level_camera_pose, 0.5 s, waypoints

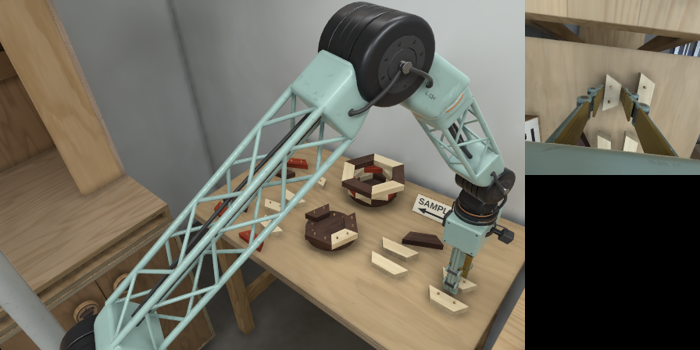R 412 897 653, 0 100 0, -73 0 -69, 47. Base. Camera 927, -8 60 80, 99 13 0
R603724413500600500427500431047 B500500500

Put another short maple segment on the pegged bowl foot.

R603718414500600500427500431028
